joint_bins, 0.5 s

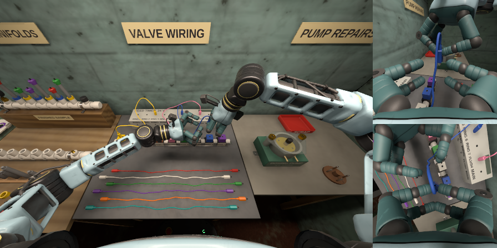R joints 93 49 -84 118 92 -80 87, 445 -101 218, 16 24 -96, 94 -32 8, 6, tips 19 -11 107, 19 11 107, -19 5 106, -19 -4 106. L joints 36 40 -59 109 135 -21 3, 454 -65 215, 22 -97 3, -97 -22 -5, 35, tips 19 26 110, 19 -25 110, -19 -26 110, -19 26 110. Torso joints 693. Base. Head 0 49. Camera 132 -1 591, 66 0 -75, 0 -100 0

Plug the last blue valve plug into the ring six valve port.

131 109 126 86 122 124 159 0 128 128 128 128 128 128 128 128 128 128 128 128 174 186 104 156 116 121 187 79 128 128 128 128 128 128 128 128 128 128 128 128 129 128 128 128 128 128
